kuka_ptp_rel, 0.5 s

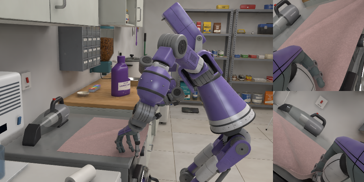R joints 120 -8 -126 135 -153 115 -37, 350 62 38, 42 5 -91, 90 10 42, 0, tips 14 41 124, 21 48 125, 3 47 125, -13 47 122. L joints -9 132 -40 95 46 47 46, 359 484 17, -7 -4 -100, -79 61 3, 34, tips 15 -12 124, 20 -41 115, 4 -81 125, -13 -82 122. Torso joints 402. Camera 176 1543 502, 15 -97 -21, -99 -16 2

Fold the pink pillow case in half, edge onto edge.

R: PTP_REL {A1 0.00, A2 0.03, A3 -0.02, A4 0.05, A5 -0.02, A6 0.03, A7 0.03}
L: PTP_REL {A1 6.23, A2 -5.84, A3 -2.90, A4 -0.13, A5 0.60, A6 2.68, A7 -5.60}
L: GRIP(53.9)
L: SET_thumb({thumb_x 0.2, thumb_y -0.3, thumb_z -0.2})
L: SET_index({index_x 0.9, index_y -39.9, index_z 10.8})
L: SET_middle({middle_x 0.1, middle_y 1.1, middle_z -0.3})
L: SET_ring({ring_x 0.1, ring_y 0.1, ring_z 0.1})
